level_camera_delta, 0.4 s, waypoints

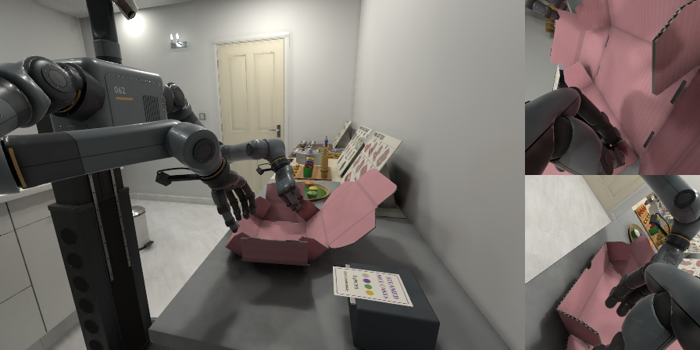R -65 244 522, 29 96 -5, 18 0 98, 46, tips 17 16 124, 26 78 125, 6 79 125, -15 79 121. L 109 304 739, 56 83 -2, 18 -10 98, 0, tips 17 -39 123, 24 -52 125, 6 -51 123, -14 -43 56. Base. Camera 362, -1 25 97, 100 2 0

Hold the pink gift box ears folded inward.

R503517502491498494492t500503499i500496500m500497500r500496500 L500507502501500502500t507467482i498522488m500511494r500500500 B500500500
